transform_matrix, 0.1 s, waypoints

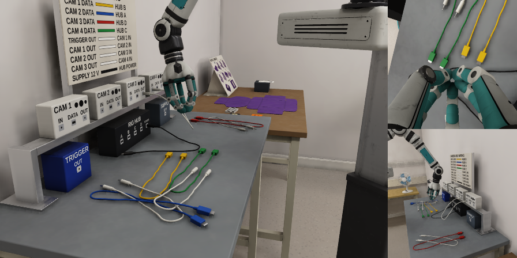R 425 347 156, -31 -9 -95, 92 23 -32, 8, tips 0 -12 147, 11 -4 147, 7 9 146, -7 10 146, -11 -3 147. Base. Camera -516 817 401, 85 -45 -29, -47 -88 0
matrix: -0.244 0.920 -0.307 0.425 0.970 0.228 -0.087 0.347 -0.010 -0.319 -0.948 0.156; gripper: 0.008; thumb: 0.000 -0.012 0.147; index: 0.011 -0.004 0.147; middle: 0.007 0.009 0.146; ring: -0.007 0.010 0.146; little: -0.011 -0.003 0.147
base: 0.000 0.000 0.000

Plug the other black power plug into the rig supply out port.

matrix: 0.474 0.826 -0.305 0.450 0.881 -0.447 0.157 0.336 -0.007 -0.343 -0.939 0.116; gripper: 0.006; thumb: 0.000 -0.012 0.146; index: 0.011 -0.003 0.146; ring: -0.007 0.009 0.146; little: -0.009 -0.003 0.146
